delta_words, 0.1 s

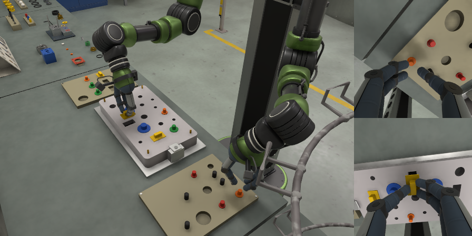R -161 573 740, 0 100 0, -55 0 83, 8, tips 0 -12 146, 12 13 147, -12 13 146. L 172 613 479, 0 100 0, -96 0 27, 16, tips 0 17 146, 12 -16 147, -12 -16 146. Base. Camera 668, 0 64 77, 100 0 0

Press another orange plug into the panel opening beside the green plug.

R down 21 away 1 cw 1 close 8t500504498i500497499m500496499 L down 25 tipaway 0 open 1t500500500i500500500m500500500 B500500500
